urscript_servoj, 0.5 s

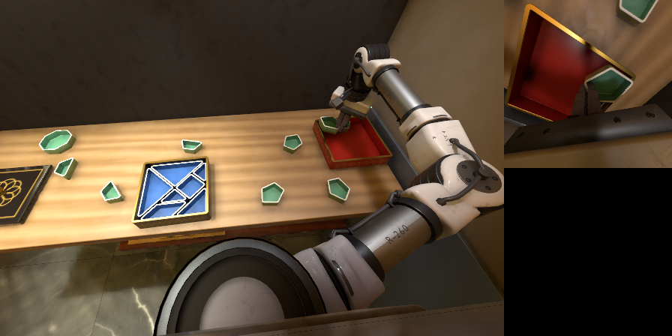R joints 74 93 -87 77 -88 94 -133, 731 -355 65, 0 0 -100, 70 72 0, 2. Torso joints 606. Base. Head -6 54. Camera 243 -8 548, 59 -6 -81, -10 -99 0
servoj([1.2955, 1.6216, -1.5226, 1.3360, -1.5284, 1.6334, -2.3262])
rq_move(249)
set_torso([0.606])
set_base([0.000, 0.000, 0.0000])
set_head([-0.1040, 0.9419])

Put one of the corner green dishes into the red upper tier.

servoj([1.2965, 1.6054, -1.5354, 1.3419, -1.5405, 1.6166, -2.3224])
rq_move(254)
